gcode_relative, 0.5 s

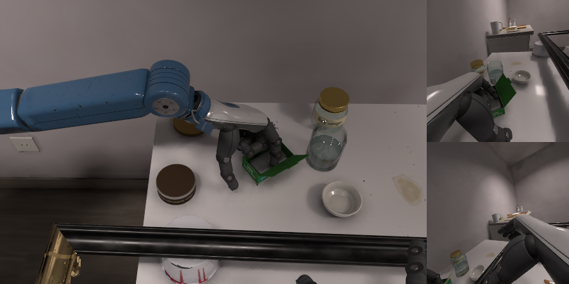R 660 -484 221, 66 53 -53, 75 -54 39, 136, tips 21 -15 175, 30 148 177, 6 149 178, -18 150 173, -40 147 146. L 773 -195 43, -9 -42 -90, -98 20 0, 58, tips 21 -12 177, 22 -121 178, 9 -62 105, -14 -57 94, -30 -55 85. Camera 366 -483 790, 42 43 -80, 71 -70 0

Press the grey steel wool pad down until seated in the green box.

T1 G91 G1 X0.1 Y0.1 Z0.0
T2 G91 G1 X0.3 Y2.6 Z39.0 A0.0 B0.0 C0.0 S58.6
